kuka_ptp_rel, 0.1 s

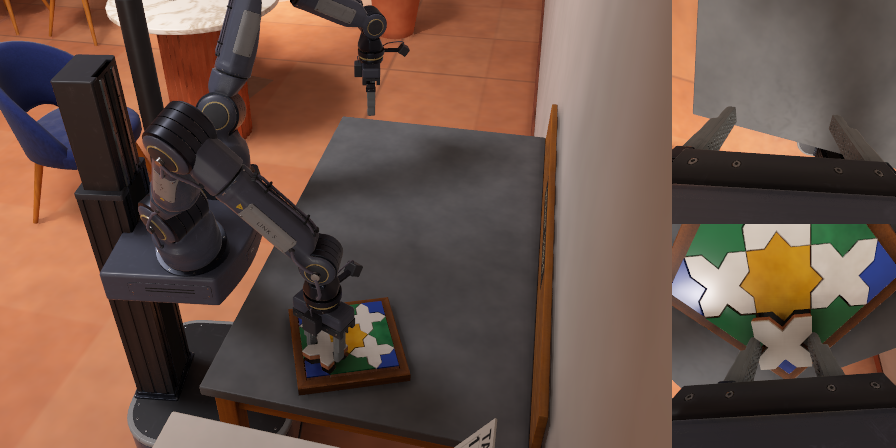R joints 33 23 7 108 -30 45 -64, 387 -391 55, -1 0 -100, 86 -51 -1, 55. L joints 2 18 -26 93 -12 61 -18, 423 417 163, 1 1 -100, 6 -100 -1, 110. Torso joints 482. Base. Camera 530 -1277 1044, -10 79 -61, 99 10 -3

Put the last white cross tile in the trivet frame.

R: PTP_REL {A1 0.02, A2 0.27, A3 -0.11, A4 0.04, A5 -0.15, A6 -0.32, A7 0.10}
R: GRIP(43.6)
L: GRIP(109.2)
